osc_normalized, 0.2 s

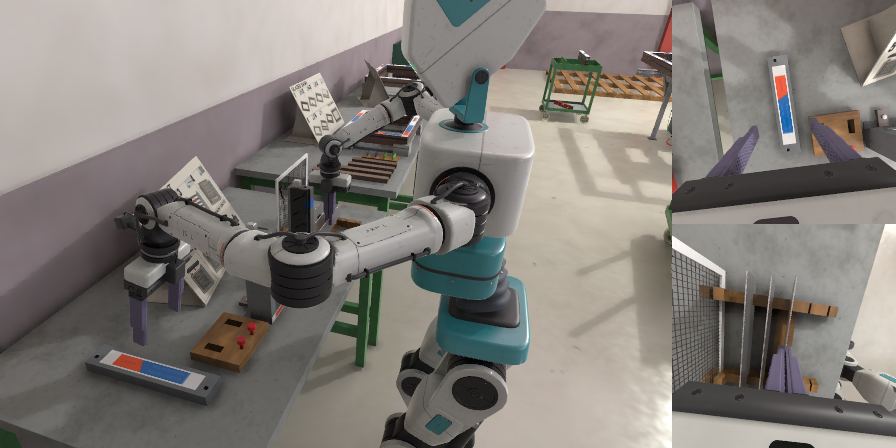R 463 -325 59, 0 0 -100, -100 1 0, 1. L 580 399 173, 20 0 -98, 0 -100 0, 95. Base. Camera 47 966 772, 26 -84 -47, -95 -30 2

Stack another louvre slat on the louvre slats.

[-0.003, 0.002, 0.099, 0.000, 0.000, 0.000, 1.00, 0.000, 0.000, 0.000, 0.000, 0.000, 0.000, -0.48, 0.000, 0.000, 0.000]
